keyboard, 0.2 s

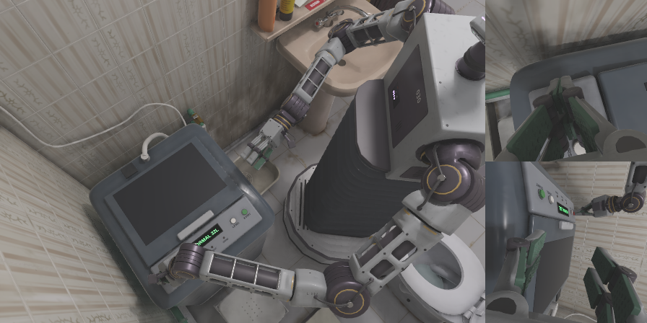R 32 989 439, -63 31 -71, -36 -93 -8, 62. L -248 1067 74, -48 87 -10, -62 -26 74, 0. Camera 2013, 0 92 40, 100 0 0

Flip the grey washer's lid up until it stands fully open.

R> a1 L> d9 r25 w14 k3 z40
